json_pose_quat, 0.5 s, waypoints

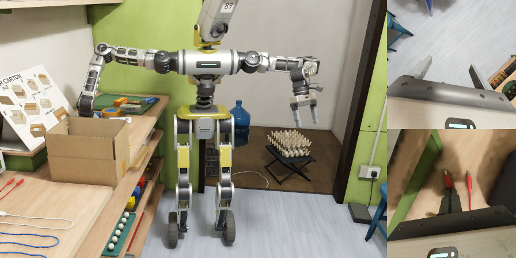R 147 -614 17, -28 -20 -94, -56 83 0, 3. L 407 399 179, 38 17 -91, 42 -91 1, 90. Base. Camera 1659 -185 675, -92 7 -38, 7 100 1
{"right": {"position": [0.147, -0.614, 0.017], "rotation": [0.166, 0.288, -0.942, 0.053], "gripper": 0.003}, "left": {"position": [0.407, 0.399, 0.179], "rotation": [0.042, -0.954, -0.211, -0.211], "gripper": 0.090}, "base": [0.000, 0.000, 0.000]}

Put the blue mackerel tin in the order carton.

{"right": {"position": [0.146, -0.614, 0.017], "gripper": 0.020}}
